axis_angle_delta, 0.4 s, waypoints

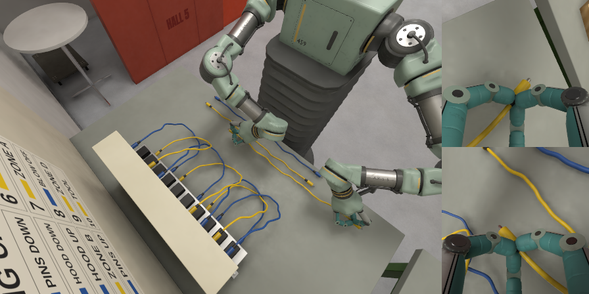R 391 -78 49, 10 -66 -74, -11 73 -67, 3, tips 0 -8 129, 10 3 133, -10 3 133. L 366 468 48, 2 67 -74, 2 74 67, 4, tips 0 9 130, 11 -4 133, -10 -3 132. Base. Camera 761 253 839, -31 -36 -88, -71 70 -3

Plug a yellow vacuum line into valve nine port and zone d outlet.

right position: 0.0 0.3 1.0; rotation: 0.14 -0.42 0.90 0.1; gripper: 0.0; thumb: 0.0 0.2 -0.1; index: -1.0 -0.4 -0.7; middle: 1.1 -0.4 -0.8
left position: 0.0 -0.3 1.0; rotation: 0.96 0.21 -0.16 0.2; gripper: 0.0; thumb: 0.0 -0.1 0.0; index: -0.9 0.2 -0.5; middle: 0.8 0.2 -0.5
base: 0.0 0.0 0.0
